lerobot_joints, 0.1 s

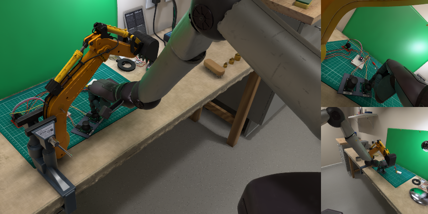R joints -43 75 -6 75 -17 -30 16, 568 472 48, 24 28 -93, 62 69 37, 0, tips 21 44 80, 18 46 124, 6 43 75, -10 40 66, -22 39 60. Torso joints 753. Camera -181 370 711, 75 -10 -65, -4 -99 11
{"j1.pos": -42.8, "j2.pos": 74.6, "j3.pos": -5.5, "j4.pos": 75.4, "j5.pos": -17.4, "j6.pos": -30.4, "j7.pos": 16.4, "grip.pos": 0, "thumb_x.pos": 21.2, "thumb_y.pos": 43.9, "thumb_z.pos": 80.4, "index_x.pos": 17.5, "index_y.pos": 46.0, "index_z.pos": 123.9, "middle_x.pos": 6.1, "middle_y.pos": 43.4, "middle_z.pos": 74.7, "ring_x.pos": -10.2, "ring_y.pos": 40.0, "ring_z.pos": 66.2, "little_x.pos": -22.4, "little_y.pos": 38.9, "little_z.pos": 59.7, "t1.pos": 753.2}

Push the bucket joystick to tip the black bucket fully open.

{"j1.pos": -42.9, "j2.pos": 74.7, "j3.pos": -5.5, "j4.pos": 75.3, "j5.pos": -17.4, "j6.pos": -30.4, "j7.pos": 16.4, "grip.pos": 0, "thumb_x.pos": 21.2, "thumb_y.pos": 44.1, "thumb_z.pos": 80.5, "index_x.pos": 17.3, "index_y.pos": 47.9, "index_z.pos": 124.2, "middle_x.pos": 6.1, "middle_y.pos": 43.4, "middle_z.pos": 74.6, "ring_x.pos": -10.1, "ring_y.pos": 40.0, "ring_z.pos": 66.5, "little_x.pos": -22.3, "little_y.pos": 38.7, "little_z.pos": 59.9, "t1.pos": 753.1}
